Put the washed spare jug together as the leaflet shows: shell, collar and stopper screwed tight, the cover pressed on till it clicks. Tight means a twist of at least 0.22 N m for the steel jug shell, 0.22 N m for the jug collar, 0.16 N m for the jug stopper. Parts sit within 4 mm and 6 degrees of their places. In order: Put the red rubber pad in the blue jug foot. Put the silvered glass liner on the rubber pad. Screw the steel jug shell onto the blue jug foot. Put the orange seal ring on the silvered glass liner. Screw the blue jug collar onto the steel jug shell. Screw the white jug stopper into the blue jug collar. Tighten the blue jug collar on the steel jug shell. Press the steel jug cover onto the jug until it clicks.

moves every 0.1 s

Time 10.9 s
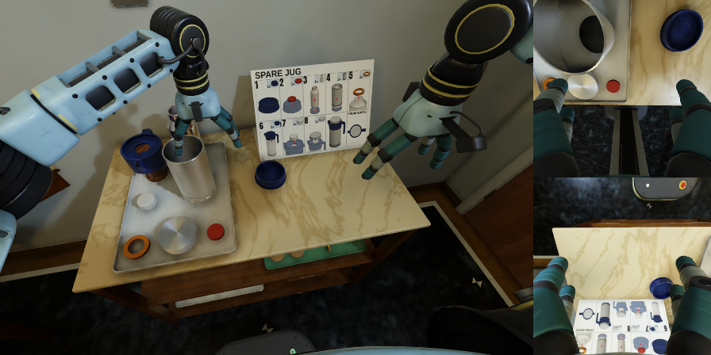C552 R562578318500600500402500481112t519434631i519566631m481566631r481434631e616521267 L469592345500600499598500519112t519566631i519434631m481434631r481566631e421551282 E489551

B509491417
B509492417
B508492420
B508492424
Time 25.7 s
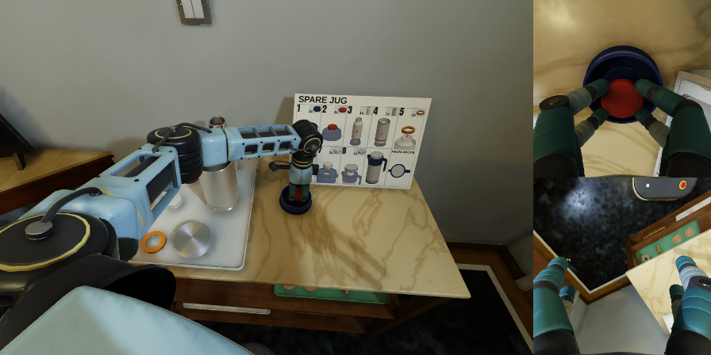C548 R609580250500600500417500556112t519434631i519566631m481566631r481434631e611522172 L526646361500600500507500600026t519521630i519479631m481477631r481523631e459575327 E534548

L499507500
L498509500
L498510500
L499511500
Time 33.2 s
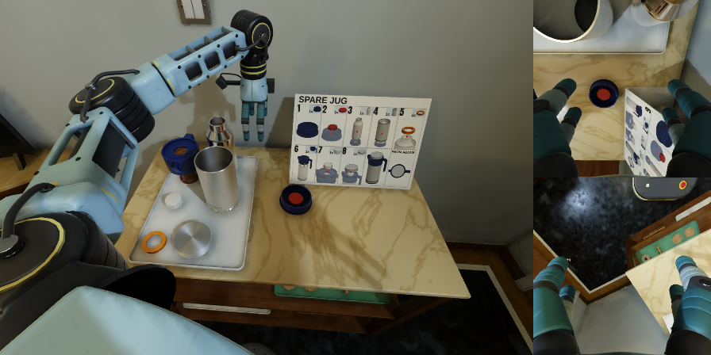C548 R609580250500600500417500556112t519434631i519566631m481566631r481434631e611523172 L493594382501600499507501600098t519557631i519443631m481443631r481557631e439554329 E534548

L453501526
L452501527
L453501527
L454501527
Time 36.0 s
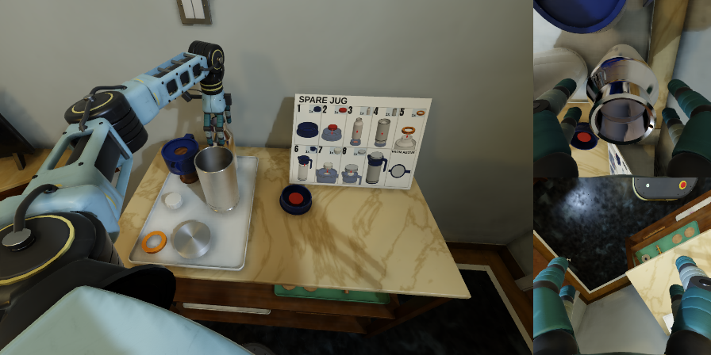C548 R609580250500600500417500556112t519434631i519566631m481566631r481434631e611523172 L464614399500600500507500600098t519557631i519443631m481443631r481557631e436560327 E534548

L500517498
L500513498
L500507499
hold
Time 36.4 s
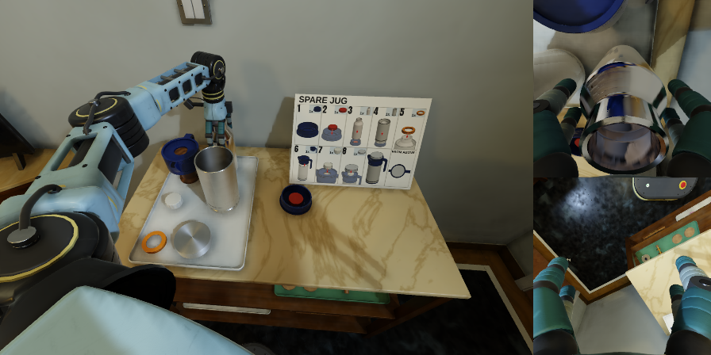C548 R609580250500600500417500556112t519434631i519566631m481566631r481434631e611523172 L465619399500600500507500600098t519557631i519443631m481443631r481557631e436562327 E534548

hold
hold
Lt500494500i500505500m500505500r500495500
hold
Lt500494500i500505500m500505500r500495500
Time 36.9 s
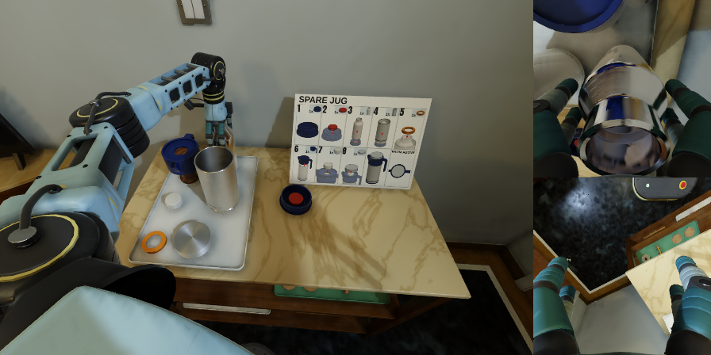C548 R609580250500600500417500556112t519434631i519566631m481566631r481434631e611523172 L465620399500600500507500600090t519552631i519446631m481446631r481554631e436562327 E534548

Lt500494500i500505500m500505500r500495500
Lt500494500i500505500m500505500r500495500
Lt500494500i500505500m500505500r500495500
Lt500500501i500505500m500505500r500495500
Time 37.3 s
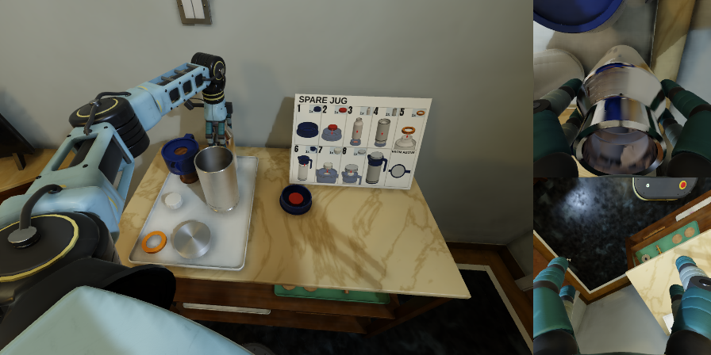C548 R609580250500600500417500556112t519434631i519566631m481566631r481434631e611522172 L465620399500600500507500600080t519547631i519451631m481451631r481549631e436562327 E534548

Li500501500m500506500r500495500
Lt500501500m500506500r500495500
Lm500505500r500499500
Lt500496500i500507500m500506500r500494500
Lt500489501i500518500m500517500r500483500
Lt500482500i500528498m500527497r500472497
Lt500481499i500529497m500529496r500470496
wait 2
Li500529497
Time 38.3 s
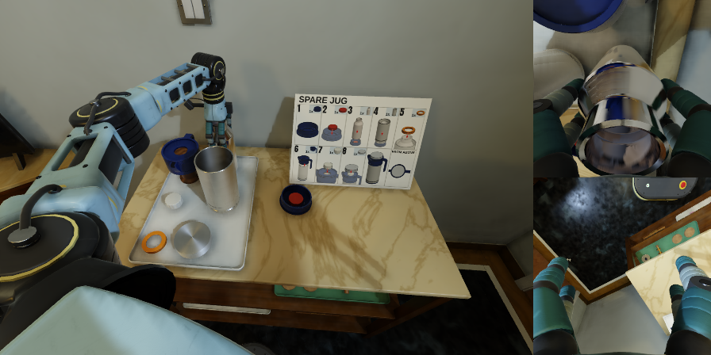C548 R609580249500600500417500556112t519434631i519566631m481566631r481434631e611523172 L465620399500600500507500600075t519546631i519454631m481457631r481544631e436562327 E534548

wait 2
L500495499
L499491499
L499484499
L500478498
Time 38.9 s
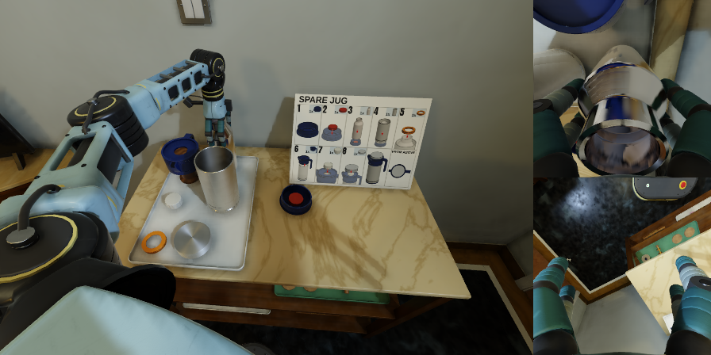C548 R609580249500600500417500556112t519434631i519566631m481566631r481434631e611522172 L464617399500600500507500600075t519546631i519454631m481457631r481544631e435561327 E534548

L503471497
L508469495
L517474491
L525483487
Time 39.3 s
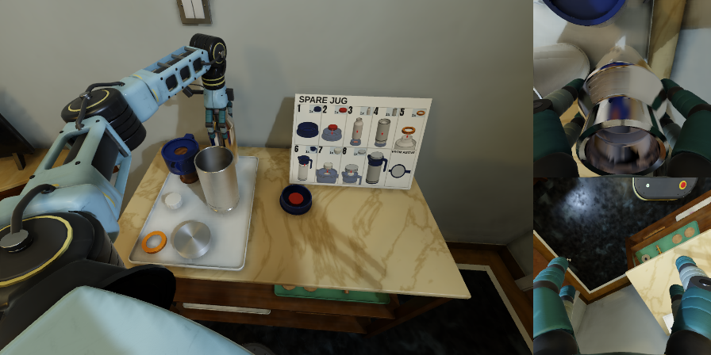C548 R609580249500600500417500556112t519434631i519566631m481566631r481434631e611523172 L468608397500600500507500600075t519546631i519454631m481457631r481544631e435558327 E534548

L531491484
L533496483
L533498482
L532498482
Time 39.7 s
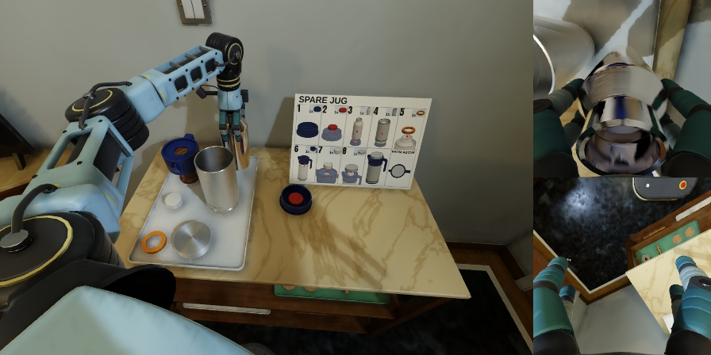C548 R609580249500600500417500556112t519434631i519566631m481566631r481434631e611522172 L479607392500600500507500600075t519546631i519454631m481457631r481544631e436558328 E534548

L532498481
L532498481
L531498480
L531499480e510497503
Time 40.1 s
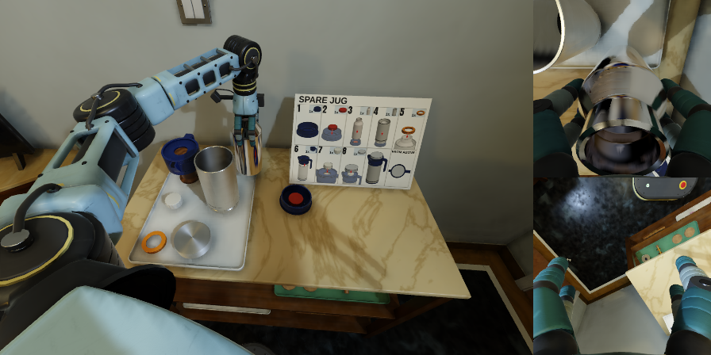C548 R609580249500600500417500556112t519434631i519566631m481566631r481434631e611522172 L489607386500600500507500600075t519546631i519454631m481457631r481544631e438559328 E534548

L531499480e511497503
L531499479e512499503
L529498478
L529498477
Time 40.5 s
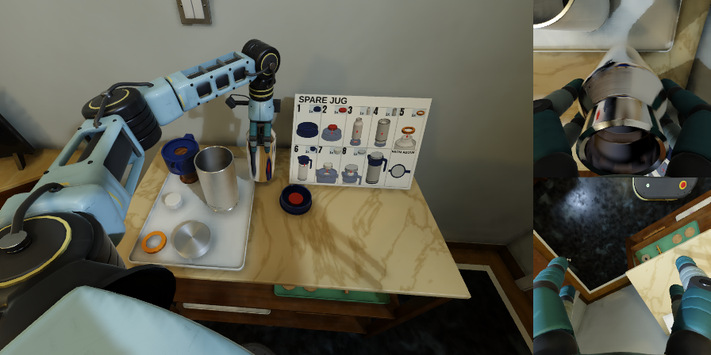C548 R609580249500600500417500556112t519434631i519566631m481566631r481434631e611523172 L500607380500600500507500600075t519546631i519454631m481457631r481544631e441559329 E534548

L530498478
L530498478
L531499479
L530499478
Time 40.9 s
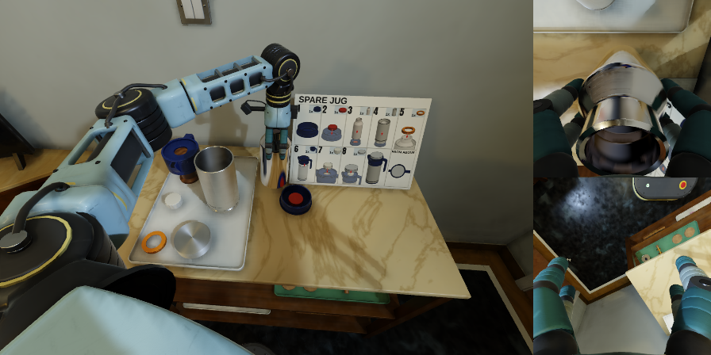C548 R609580249500600500417500556112t519434631i519566631m481566631r481434631e611523172 L510607373500600500507500600075t519546631i519454631m481457631r481544631e446559330 E534548

L530499478
L529499478
L528499478
L527499479
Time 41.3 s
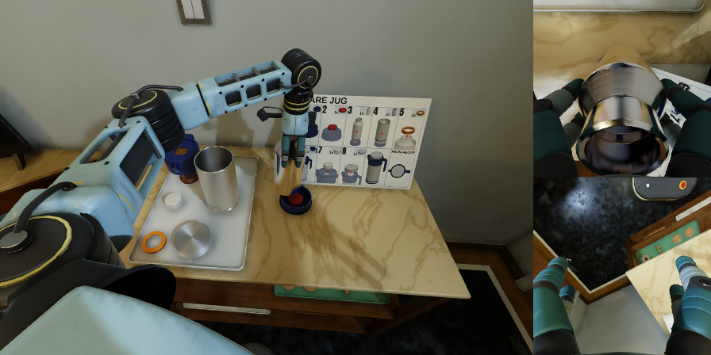C548 R609580249500600500417500556112t519434631i519566631m481566631r481434631e611523172 L520607366500600500507500600075t519546631i519454631m481457631r481544631e451560330 E534548

L524501481
L520503485
L512507490
L506508495
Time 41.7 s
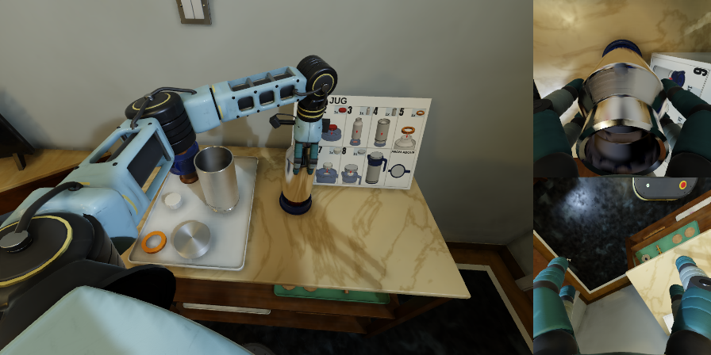C548 R609580249500600500417500556112t519434631i519566631m481566631r481434631e611523172 L527609361500600500507500600075t519546631i519454631m481457631r481544631e456561331 E534548

L501506498
L499503500
hold
hold
hold
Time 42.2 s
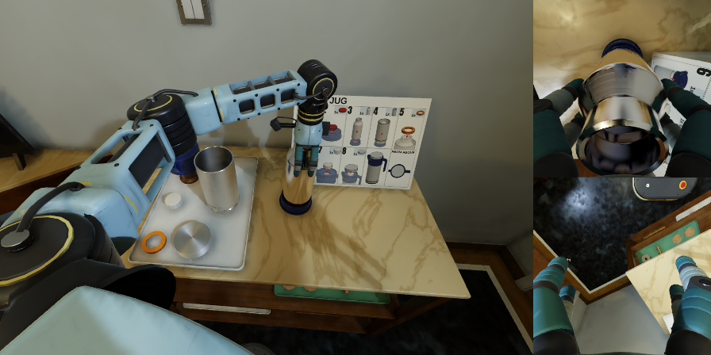C548 R609580249500600500417500556112t519434631i519566631m481566631r481434631e611523172 L527610361500600500507500600075t519546631i519454631m481457631r481544631e457562330 E534548

hold
hold
L498498499
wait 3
L499501499t499482499i501529497m501528496r501471496
L499503500i501529497m501528496r501471496
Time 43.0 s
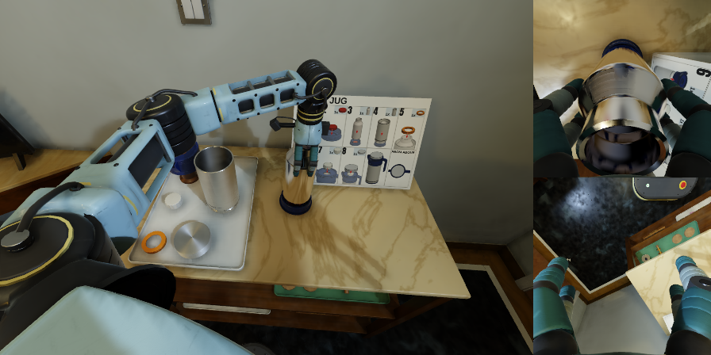C548 R609580249500600500417500556112t519434631i519566631m481566631r481434631e611523172 L527610361500600500507500600075t519546631i519454631m481457631r481544631e456562330 E534548

L499505500i501529497m501528496r501471496
L499506499i501529497m501529496r501471496
L499508499i501529497m501529496r501472496
L499508499i501529497m501529496r501471496
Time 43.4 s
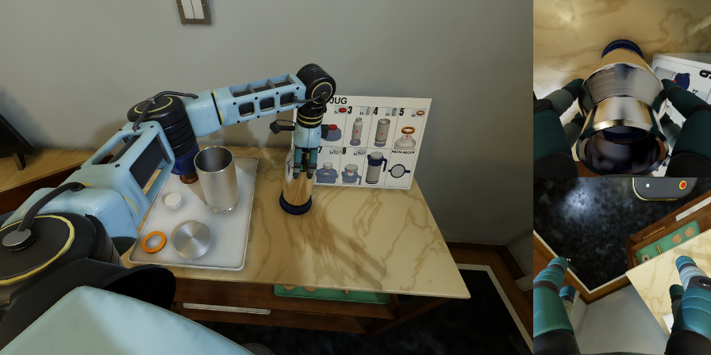C548 R609580249500600500417500556112t519434631i519566631m481566631r481434631e611523172 L527613361500600500507500600075t519546631i519454631m481457631r481544631e456563330 E534548

L499507500i501529497m501528496r501471496
L499505499i501529497m501528496r501471496
L499503499i501529497m501529496r501472496
Li501529497m501529496r501472496
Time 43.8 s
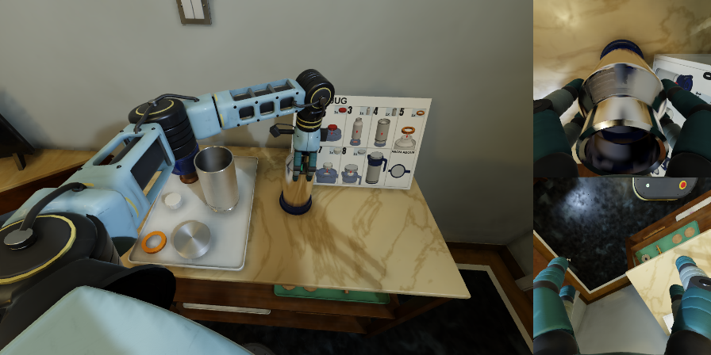C548 R609580249500600500417500556112t519434631i519566631m481566631r481434631e611523172 L527615362500600500507500600075t519546631i519454631m481457631r481544631e456564330 E534548

Li501529497m501529496r501471496
Li501529497m501528496r501471496
Li501529497m501528496r501471496
Li501529497m501529496r501472496
Li501529497m501529496r501472496
L499500499i501529497m501528496r501471496
Li501529497m501528496r501471496
Li501529497m501528496r501471496
Li501529497m501529496r501472496
Li501529497m501529496r501472496
Li501529497m501528496r501471496
Li501529497m501528496r501471496
L500501499t499487500i501522499m501522498r501478498
Lt500495500i500507500m500507500r500493500
Lt500501500i500499500m500499500r500501500
Lt500503500i500497500m500497500r500503500
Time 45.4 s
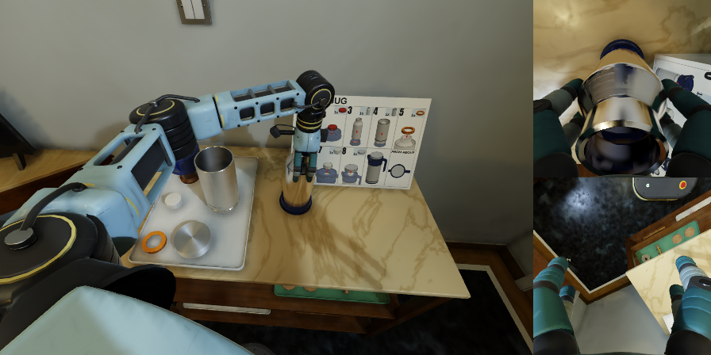C548 R609580250500600500417500556112t519434631i519566631m481566631r481434631e611523173 L527616362500600500507500600079t519548631i519453631m481455631r481545631e457564330 E534548

Lt500505500i500495500m500495500r500505500
Lt500517500i500483500m500481500r500518500
Li500481500m500479500r500521500
Lt500512500i500487500m500484500r500515500
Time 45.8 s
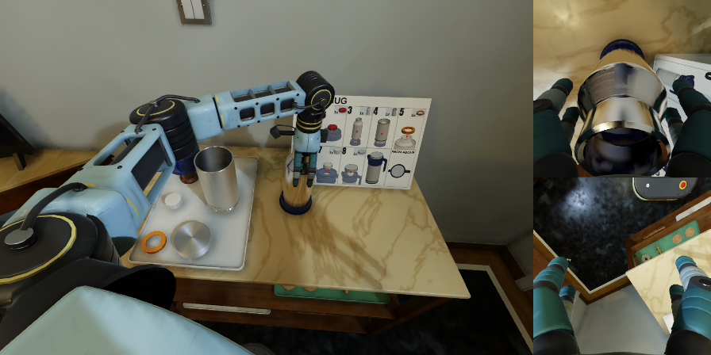C548 R609580249500600500417500556112t519434631i519566631m481566631r481434631e611523172 L527616362500600500507500600112t519564631i519436631m481437632r481563632e457564330 E534548

Lm500494499
hold
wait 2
L498493499t499500500
L498486499
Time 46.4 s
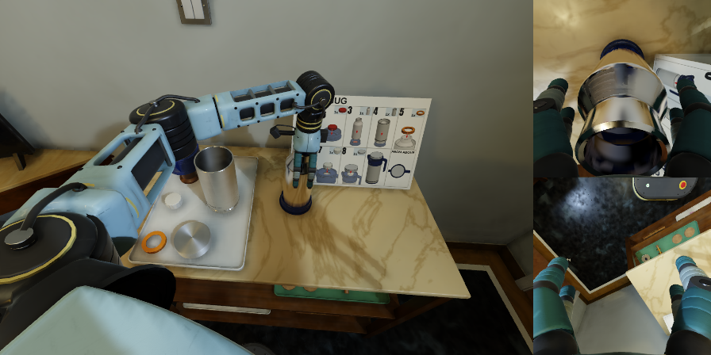C548 R609580249500600500417500556112t519434631i519566631m481566631r481434631e611523172 L527616362500600500507500600112t519566631i519434631m481434631r481566631e457564330 E534548

L498477499
L498471499
L498463499500499500500
L498458498500497500500
